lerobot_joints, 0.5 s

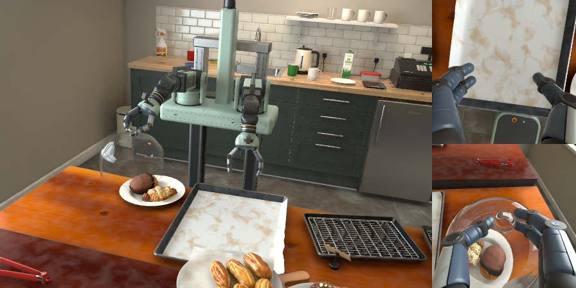R joints -7 98 58 -28 -50 111, 710 -174 293, 78 -26 -57, -18 -96 19, 29, tips 0 -23 145, 12 23 146, -12 22 146. L joints 9 93 97 0 -68 90, 663 264 172, 42 6 -91, 15 -99 0, 92, tips 0 55 146, 12 -54 147, -12 -54 147. Torso joints 605. Camera 2018 477 811, -90 -22 -36, -26 96 6
{"right_j1.pos": -7.1, "right_j2.pos": 98.3, "right_j3.pos": 58.4, "right_j4.pos": -27.7, "right_j5.pos": -49.6, "right_j6.pos": 110.6, "right_grip.pos": 23, "right_thumb_x.pos": 0.0, "right_thumb_y.pos": -23.4, "right_thumb_z.pos": 145.1, "right_index_x.pos": 11.5, "right_index_y.pos": 23.0, "right_index_z.pos": 146.4, "right_middle_x.pos": -11.5, "right_middle_y.pos": 21.8, "right_middle_z.pos": 146.3, "left_j1.pos": 8.9, "left_j2.pos": 93.2, "left_j3.pos": 97.0, "left_j4.pos": 0.3, "left_j5.pos": -68.2, "left_j6.pos": 89.7, "left_grip.pos": 73, "left_thumb_x.pos": 0.0, "left_thumb_y.pos": 55.3, "left_thumb_z.pos": 145.5, "left_index_x.pos": 11.5, "left_index_y.pos": -54.4, "left_index_z.pos": 146.8, "left_middle_x.pos": -11.5, "left_middle_y.pos": -53.9, "left_middle_z.pos": 146.8, "t1.pos": 605.0}

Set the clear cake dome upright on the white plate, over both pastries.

{"right_j1.pos": -15.8, "right_j2.pos": 96.3, "right_j3.pos": 30.2, "right_j4.pos": -35.2, "right_j5.pos": -52.8, "right_j6.pos": 121.1, "right_grip.pos": 11, "right_thumb_x.pos": 0.0, "right_thumb_y.pos": 2.7, "right_thumb_z.pos": 133.6, "right_index_x.pos": 11.5, "right_index_y.pos": 1.6, "right_index_z.pos": 138.4, "right_middle_x.pos": -11.5, "right_middle_y.pos": 1.1, "right_middle_z.pos": 138.4, "left_j1.pos": 8.9, "left_j2.pos": 93.2, "left_j3.pos": 96.7, "left_j4.pos": 0.4, "left_j5.pos": -68.2, "left_j6.pos": 89.7, "left_grip.pos": 73, "left_thumb_x.pos": 0.0, "left_thumb_y.pos": 55.6, "left_thumb_z.pos": 145.5, "left_index_x.pos": 11.5, "left_index_y.pos": -55.0, "left_index_z.pos": 146.7, "left_middle_x.pos": -11.5, "left_middle_y.pos": -53.6, "left_middle_z.pos": 146.8, "t1.pos": 605.3}
